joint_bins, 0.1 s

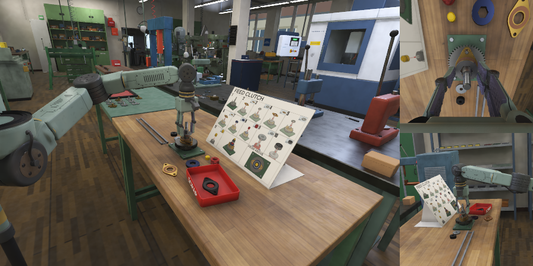R joints -60 106 84 80 75 99 64, 771 174 959, 0 0 -100, -100 -6 0, 47. Torso joints 618. Base. Camera 406 -575 1304, 46 80 -39, 87 -49 4

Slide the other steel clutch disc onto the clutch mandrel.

127 127 129 130 129 127 127 87 128 128 128 128
